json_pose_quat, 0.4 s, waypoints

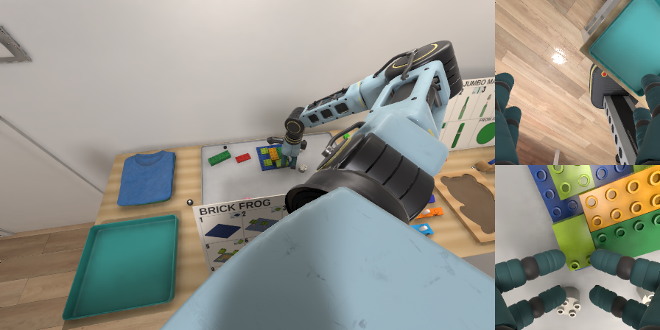R 292 -511 37, 0 -2 -100, 54 -84 1, 18, tips 19 -17 109, 19 17 109, -19 18 109, -19 -18 109. L 456 341 370, 0 0 -100, 0 -100 0, 112, tips 19 66 131, 19 -66 131, -19 -66 131, -19 66 131. Base. Head -48 55. Camera 101 -54 676, 38 -43 -82, -74 -67 0
{"right": {"position": [0.292, -0.511, 0.037], "rotation": [0.007, 0.959, 0.284, -0.003], "gripper": 0.018, "thumb": [0.019, -0.017, 0.109], "index": [0.019, 0.017, 0.109], "middle": [-0.019, 0.018, 0.109], "ring": [-0.019, -0.018, 0.109]}, "left": {"position": [0.456, 0.341, 0.370], "rotation": [0.000, 1.000, 0.000, -0.001], "gripper": 0.112, "thumb": [0.019, 0.066, 0.131], "index": [0.019, -0.066, 0.131], "middle": [-0.019, -0.066, 0.131], "ring": [-0.019, 0.066, 0.131]}, "base": [0.000, 0.000, 0.000], "head": [-0.837, 0.959]}

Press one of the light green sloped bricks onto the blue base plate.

{"right": {"position": [0.292, -0.494, 0.037], "rotation": [0.004, 0.999, -0.045, -0.001], "gripper": 0.003, "thumb": [0.019, -0.008, 0.109], "index": [0.019, 0.010, 0.109], "middle": [-0.019, 0.010, 0.109], "ring": [-0.019, -0.010, 0.109]}}
